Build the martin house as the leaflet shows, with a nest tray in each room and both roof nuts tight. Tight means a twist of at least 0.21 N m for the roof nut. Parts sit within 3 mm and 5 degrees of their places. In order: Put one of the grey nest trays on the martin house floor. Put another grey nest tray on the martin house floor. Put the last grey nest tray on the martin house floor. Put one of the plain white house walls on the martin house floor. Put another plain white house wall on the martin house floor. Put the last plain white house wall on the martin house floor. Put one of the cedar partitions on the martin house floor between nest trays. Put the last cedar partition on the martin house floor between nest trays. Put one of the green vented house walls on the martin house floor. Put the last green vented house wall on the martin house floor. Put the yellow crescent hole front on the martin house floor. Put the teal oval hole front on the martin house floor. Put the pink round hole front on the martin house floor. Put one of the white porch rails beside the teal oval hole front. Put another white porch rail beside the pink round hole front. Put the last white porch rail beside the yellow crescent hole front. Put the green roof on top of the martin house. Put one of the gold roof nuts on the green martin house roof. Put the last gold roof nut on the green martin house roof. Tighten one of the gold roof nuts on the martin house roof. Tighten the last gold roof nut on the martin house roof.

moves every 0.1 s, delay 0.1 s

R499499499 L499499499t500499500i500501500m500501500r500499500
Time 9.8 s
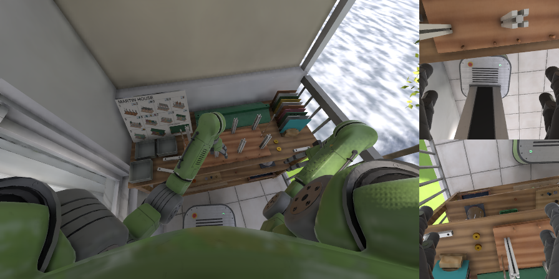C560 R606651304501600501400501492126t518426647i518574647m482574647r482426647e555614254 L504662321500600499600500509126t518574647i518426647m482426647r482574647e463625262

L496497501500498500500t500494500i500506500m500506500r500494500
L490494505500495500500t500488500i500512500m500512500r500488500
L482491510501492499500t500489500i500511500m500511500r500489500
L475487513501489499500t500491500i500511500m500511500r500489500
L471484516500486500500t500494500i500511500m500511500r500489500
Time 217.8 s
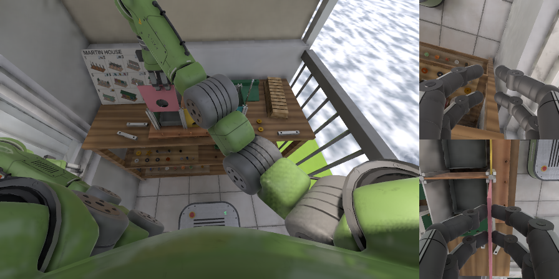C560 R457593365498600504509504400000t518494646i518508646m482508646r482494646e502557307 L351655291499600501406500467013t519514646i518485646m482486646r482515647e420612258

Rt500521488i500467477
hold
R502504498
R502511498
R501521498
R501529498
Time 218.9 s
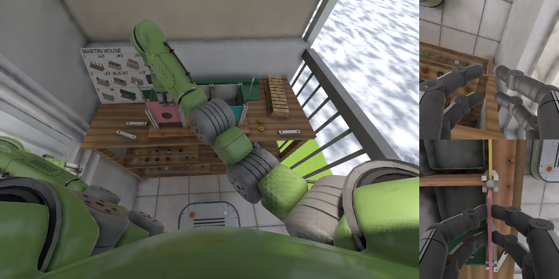C560 R456618365498600503509504400000t518494646i518507645m482507646r482494646e503577306 L351653291499600501406500467013t519514646i518485646m482486646r482515647e419611258

R501521497
R502515499
R503511499
R503508499t500511495i500482491m500482491r500518491
Rt501500500i500499500m500499500r500501500
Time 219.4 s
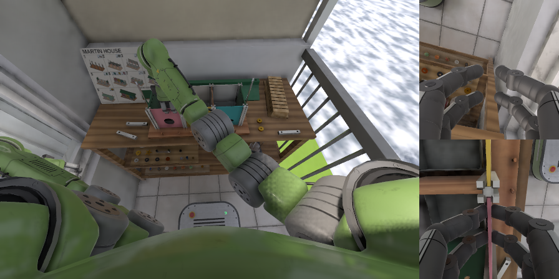C560 R457626365498600504509504400000t518494646i518508645m482508646r482494646e504584306 L351653292499600501406500467013t519514646i518485646m482486646r482515647e419611258

Rt500499500i500501500m500501500r500499500
Rt500499500i500501500m500501500r500499500
Rt500499499i500501499m500501499r500499499
R502500499t500498499i500502499m500502499r500498499
R502499499t500494500i500506500m500505500r500494500
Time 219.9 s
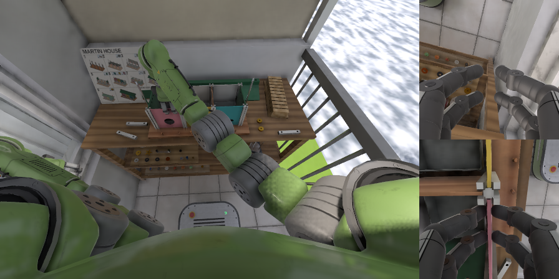C560 R457627365498600504509504400003t519491646i518510646m482510646r482491646e504584305 L351653292499600501406500467013t519514646i518485646m482486646r482515647e419611258

Ri500506501
Ri500503501
Ri500500501m500501500
hold
hold
R502491498
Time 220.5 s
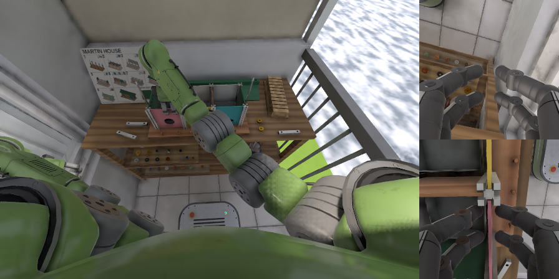C560 R457627365498600504509504400013t519486647i518515647m482514646r482485647e504584306 L351653291499600501406500467013t519514646i518485646m482486646r482515647e419611258

R502482498t500497500i500503500m500503500r500497500
R505479500500501500500t500491500i500509500m500509500r500492500
R510480502501503500500t500487500i500514500m500514500r500486500
R520483505501505500500t500484500i500517500m500517500r500483500
R530484509501507500500t500483500i500518500m500518500r500482500e515490503
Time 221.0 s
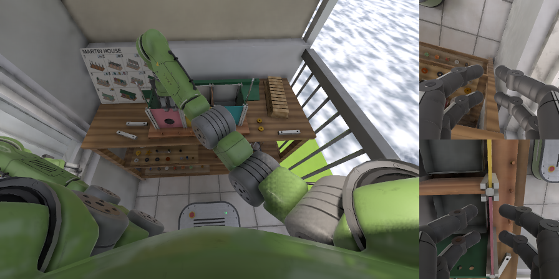C560 R459619365498600504507504400029t519477647i518522647m482522646r482478647e505579306 L351653292499600501406500467013t519514646i518485646m482486646r482515647e419611258

R540483513501510500500t500483500i500518500m500518500r500482500
R547481515501512500500t500483500i500518500m500518500r500482500
R550483515501513500500t500483500i500518500m500518500r500481500
R549482515502514500500t500482500i500518500m500519500r500481500
R549483514502514500500t500482500i500518500m500519500r500482500
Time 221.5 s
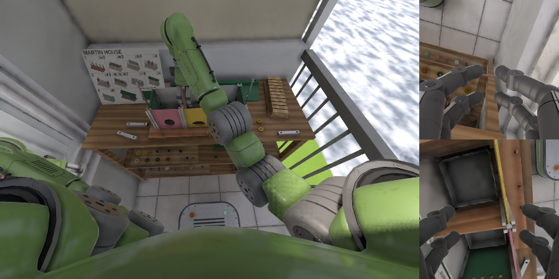C560 R480611373498600507488507401083t519450647i518549647m482549647r482451647e516576307 L351655291499600501406500467013t519514646i518485646m482486646r482515647e419612258

R550482513502513500500t500482499i500518499m500518499r500482499
R551484512502513500500t500491500i500513499m500512499
R551485510502513500500t500495500
R550485508502513500500t500497500r500498500
R550484507502514500500t500498500
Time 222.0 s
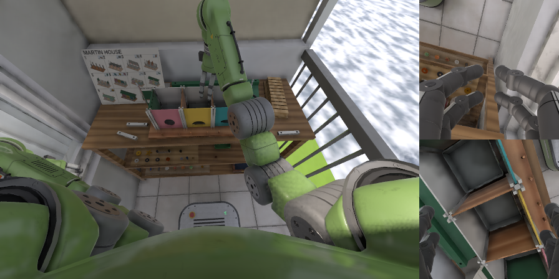C560 R506602380499599512463511408126t519428647i518574646m482573646r482427646e529573309 L351655291499600501406500467013t519514646i518485646m482486646r482515647e419612258

R551484506502514501500
R552485505502514501500
R553487502502513501500
R553490499502514501500
R553497496502514501500
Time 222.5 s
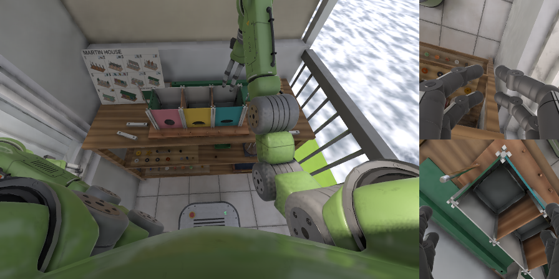C560 R537594384501599516438513423126t519426647i518574646m482574646r482426646e545569308 L351655291499600501406500467013t519514646i518485646m482486646r482515647e419612258

R553503493502514501500
R551509488501514501500
R549515484500514502500e521511487
R546521480499513502500e519513484
R543525478498513501500
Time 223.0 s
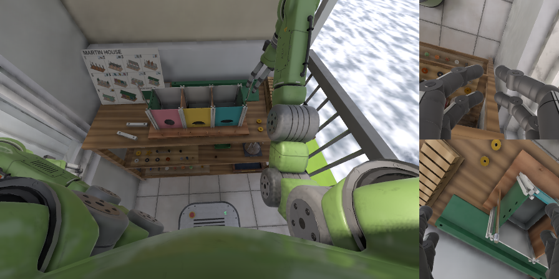C560 R564599378502598518419512442126t519426647i518574646m482574646r482426646e557576301 L350655291499600501406500467013t519514646i518485646m482486646r482515647e419612258

R539528478497513501500
R537530478497512502500
R534533477497511502500
R533536476497510501500
R531540479497510501500
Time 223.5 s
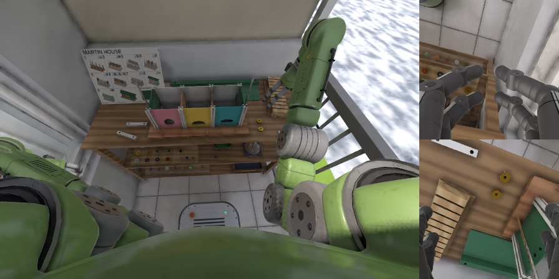C560 R584615366502599513408507461126t519426647i518574646m482574646r482426646e564588293 L350654292499600501406500467013t519514646i518485646m482486646r482515647e419611258

R529543482496510501500
R529544483496510501500e508521491
R528544484497509501500e508516489
R528543485497509500500
R529542486497509500500
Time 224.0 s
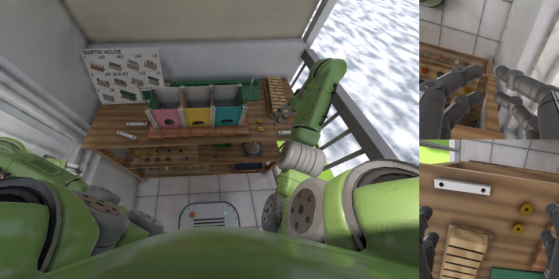C560 R600639357501600506402503478126t519426647i518574646m482574646r482426646e569600288 L350654292499600501406500467013t519514646i518485646m482486646r482515647e418611258

R526535489498508500500
R522528491498506500500
R517521494499505500500
R511514496499503500500
R506506497
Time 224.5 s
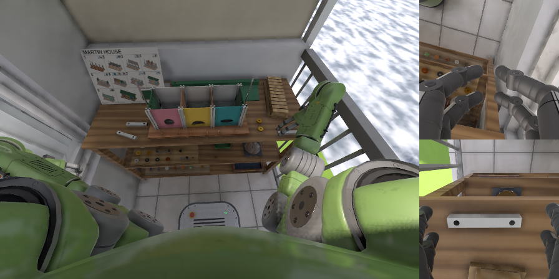C560 R611655352501600501400501491126t519426647i518574646m482574646r482426646e574607288 L350654292499600501406500467013t519514646i518485646m482486646r482515647e418611258

hold
hold
hold
hold
R500500500
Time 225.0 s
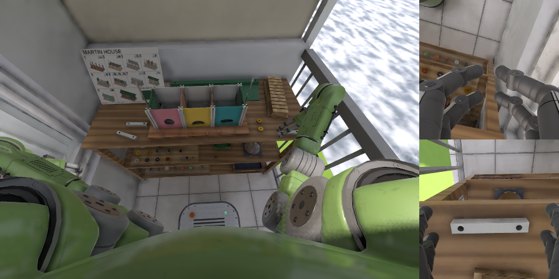C560 R612656352501600501400501491126t519426647i518574646m482574646r482426646e574607288 L350654292499600501406500467013t519514646i518485646m482486646r482515647e419611258

R499500500
hold
hold
hold
R500503500501501500500
R500506501
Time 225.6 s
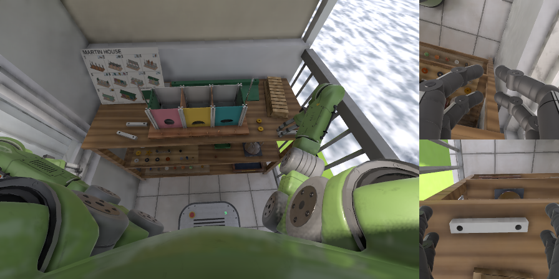C560 R612657352501600501400501492126t519426647i518574646m482574646r482426646e574608288 L350654292499600501406500467013t519514646i518485646m482486646r482515647e419611258

R501506501
R501506501
R501508500
R500509500
R500510500
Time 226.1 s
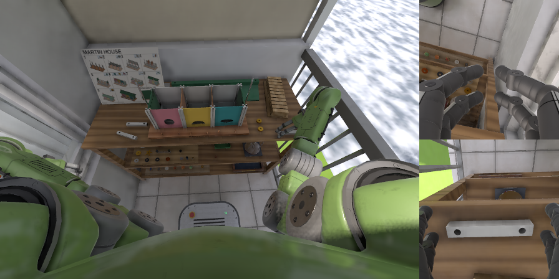C560 R612661353501600502400501492126t519426647i518574646m482574646r482426646e574609288 L350654292499600501406500467013t519514646i518485646m482486646r482515647e418611258

R501508500
R500504499
R500501499
hold
Rt500503500i500497500m500496500r500503500
Rt500505500i500494500m500494500r500505500
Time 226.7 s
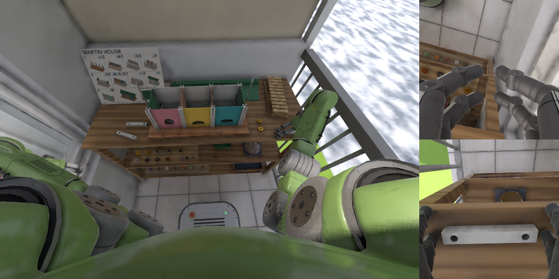C560 R612664353501600502400501492126t519426647i518574646m482574646r482426646e574611288 L350654292499600501406500467013t519514646i518485646m482486646r482515647e418611258

Rt500505500m500494500r500505500
Rt500504500i500495500m500496500r500505500
Rt500503500
Rt500500501i500496501m500496501r500503501
Rt500505502i500489503m500487503r500511503
Rt500510503i500482504m500479504r500519504
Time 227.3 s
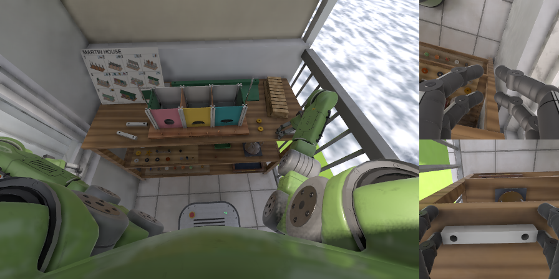C560 R612664353501600502400501492113t519433648i518563648m482566647r482433647e574611288 L350654292499600501406500467013t519514646i518485646m482486646r482515647e418611258

Rt500510502i500484502m500480503r500519503
Rt500505501i500491501m500482503r500517503
R500499499t500493497i500515497m500501500r500500499
R500495499
R500491499m500501499
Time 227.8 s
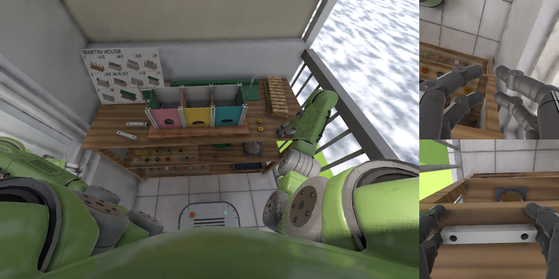C560 R612663353501600502400501492108t519436648i518560649m482566647r482433646e574611288 L350654292499600501406500467013t519514646i518485646m482486646r482515647e418611258

R500488499r500502500
R499489499i500502499
R500493499
R500497499r500502501
Rm500498501
